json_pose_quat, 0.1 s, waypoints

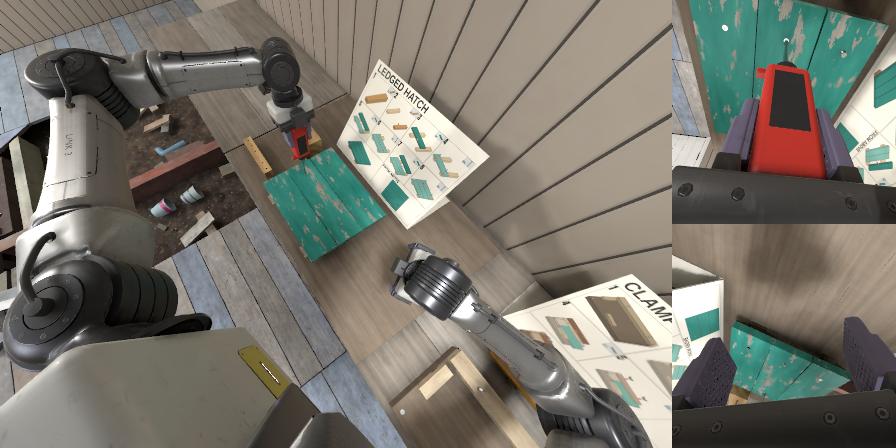R 385 -20 192, 28 17 -94, -92 -22 -32, 94. L 473 410 242, -4 -12 -99, 97 -26 -1, 42. Base. Head 41 68. Camera 204 39 709, 29 25 -93, 66 -75 0
{"right": {"position": [0.385, -0.020, 0.192], "rotation": [0.157, -0.779, 0.604, -0.059], "gripper": 0.094}, "left": {"position": [0.473, 0.410, 0.242], "rotation": [0.035, 0.792, 0.607, -0.055], "gripper": 0.042}, "base": [0.000, 0.000, 0.000], "head": [0.719, 1.183]}

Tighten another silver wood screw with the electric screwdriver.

{"right": {"position": [0.384, -0.023, 0.192], "rotation": [0.156, -0.779, 0.604, -0.059]}, "left": {"position": [0.470, 0.410, 0.227], "rotation": [0.037, 0.796, 0.602, -0.053], "gripper": 0.031}, "head": [0.713, 1.184]}
